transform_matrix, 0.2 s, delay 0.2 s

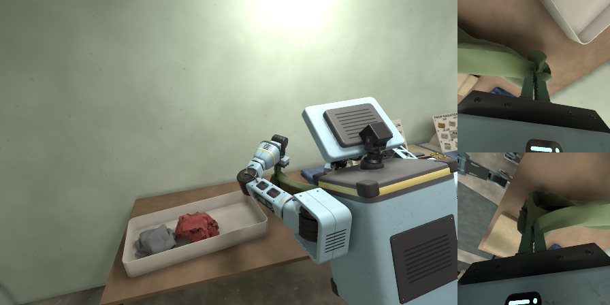R 317 -72 267, 6 -1 -100, 73 68 4, 4. L 578 97 266, 17 -3 -98, 87 46 14, 5. Base. Camera -428 635 906, 89 -23 -40, -29 -95 -9
right matrix: -0.681 0.730 0.060 0.317 0.731 0.682 -0.006 -0.072 -0.045 0.040 -0.998 0.267; gripper: 0.004
left matrix: -0.453 0.874 0.174 0.578 0.885 0.464 -0.029 0.097 -0.106 0.141 -0.984 0.266; gripper: 0.005
base: 0.000 0.000 0.000

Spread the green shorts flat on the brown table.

right matrix: -0.778 0.621 0.091 0.333 0.623 0.782 -0.016 -0.107 -0.081 0.045 -0.996 0.333; gripper: 0.000
left matrix: -0.560 0.781 0.276 0.571 0.806 0.591 -0.036 0.103 -0.191 0.202 -0.961 0.330
